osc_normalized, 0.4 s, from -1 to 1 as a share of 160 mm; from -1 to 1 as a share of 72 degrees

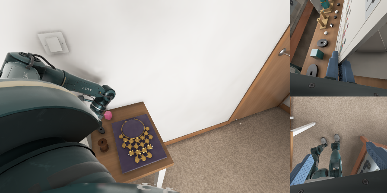R 373 -242 463, 0 0 -100, 0 -100 0, 110. L 167 515 135, -80 4 -60, 42 76 -50, 4. Base. Head 42 42. Camera 91 56 672, 55 50 -67, 67 -74 0

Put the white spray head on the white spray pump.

[0.000, 0.000, 0.000, 0.000, 0.000, 0.000, -1.00, -0.015, -0.032, 0.001, 0.000, 0.000, 0.000, 1.00, 0.000, 0.000, 0.000, 0.000, 0.000]
